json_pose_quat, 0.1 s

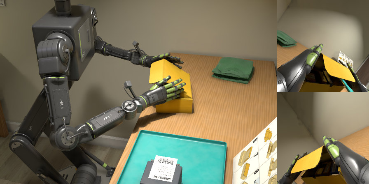R 425 17 959, 10 99 -11, 95 -7 29, 29, tips 56 104 74, 27 143 97, 5 153 102, -20 140 103, -39 120 89. L 414 165 960, 25 -96 -11, -94 -21 -29, 29, tips 55 -104 74, 27 -143 97, 4 -153 102, -20 -139 103, -39 -121 88. Base. Camera 529 -1366 1732, -13 85 -50, 99 14 -2
{"right": {"position": [0.425, 0.017, 0.959], "rotation": [0.367, -0.474, -0.576, -0.556], "gripper": 0.029, "thumb": [0.056, 0.104, 0.074], "index": [0.027, 0.143, 0.097], "middle": [0.005, 0.153, 0.102], "ring": [-0.020, 0.140, 0.103], "little": [-0.039, 0.120, 0.089]}, "left": {"position": [0.414, 0.165, 0.960], "rotation": [0.327, 0.516, -0.539, 0.580], "gripper": 0.029, "thumb": [0.055, -0.104, 0.074], "index": [0.027, -0.143, 0.097], "middle": [0.004, -0.153, 0.102], "ring": [-0.020, -0.139, 0.103], "little": [-0.039, -0.121, 0.088]}, "base": [0.000, 0.000, 0.000]}

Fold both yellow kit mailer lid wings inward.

{"right": {"position": [0.423, 0.018, 0.957], "rotation": [0.377, -0.469, -0.581, -0.548], "thumb": [0.056, 0.103, 0.075], "ring": [-0.020, 0.133, 0.109], "little": [-0.040, 0.123, 0.085]}, "left": {"position": [0.413, 0.163, 0.958], "rotation": [0.336, 0.510, -0.550, 0.570], "thumb": [0.056, -0.104, 0.074], "middle": [0.004, -0.153, 0.103], "ring": [-0.020, -0.130, 0.110], "little": [-0.039, -0.122, 0.084]}}
